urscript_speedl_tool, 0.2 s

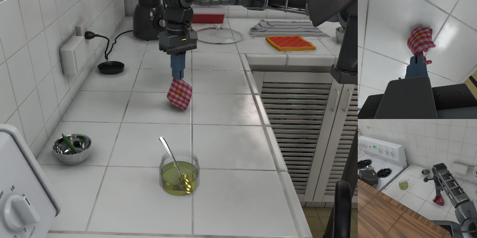R 1 406 952, 0 100 0, 83 0 56, 2. Camera 1432, 0 51 86, 100 -1 0

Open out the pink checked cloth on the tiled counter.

speedl(in_tool([0.000, 0.000, 0.000, 0.00, 0.00, 0.00]), a=5)
rq_move(254)
